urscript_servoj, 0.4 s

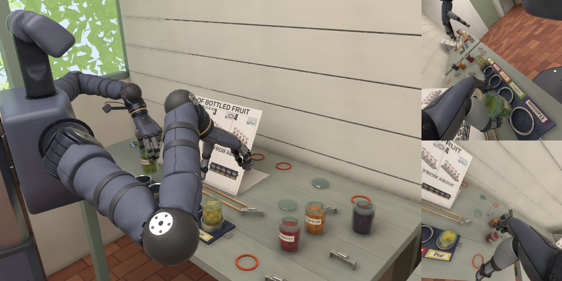R joints 51 74 -26 140 72 -95 55, 405 -284 242, 0 0 -100, 100 0 0, 96, tips 15 -12 123, 21 106 124, 4 106 125, -13 107 122, -28 104 102. L joints 83 67 -87 135 97 -54 -18, 347 136 136, 0 0 -100, -13 99 0, 50, tips 15 -13 124, 24 -77 125, 6 -79 125, -10 -42 56, -22 -41 51. Torso joints 690. Base. Camera -20 -1044 700, 42 81 -40, 87 -48 -6
servoj([0.8963, 1.2984, -0.4460, 2.4439, 1.2593, -1.6560, 0.9534]) # right
rq_move(0) # right
set_thumb([0.015, -0.012, 0.123]) # right
set_index([0.021, 0.106, 0.124]) # right
set_middle([0.004, 0.106, 0.125]) # right
set_ring([-0.013, 0.107, 0.122]) # right
set_little([-0.028, 0.104, 0.102]) # right
servoj([1.4568, 1.1723, -1.5210, 2.3643, 1.6874, -0.9448, -0.3106]) # left
rq_move(121) # left
set_thumb([0.015, -0.013, 0.124]) # left
set_index([0.024, -0.077, 0.125]) # left
set_middle([0.006, -0.079, 0.125]) # left
set_ring([-0.010, -0.042, 0.056]) # left
set_little([-0.022, -0.041, 0.051]) # left
set_torso([0.690])
set_base([0.000, 0.000, 0.0000])

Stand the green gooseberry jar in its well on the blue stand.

servoj([0.9020, 1.2956, -0.4448, 2.4460, 1.2636, -1.6627, 0.9561]) # right
servoj([1.4157, 0.9622, -1.5517, 2.3121, 1.5997, -0.9243, -0.2788]) # left
rq_move(160) # left
set_thumb([0.015, -0.036, 0.120]) # left
set_index([0.023, -0.066, 0.123]) # left
set_middle([0.007, -0.068, 0.123]) # left
set_ring([-0.010, -0.043, 0.056]) # left
set_little([-0.021, -0.041, 0.051]) # left
set_base([0.000, 0.000, -0.0001])
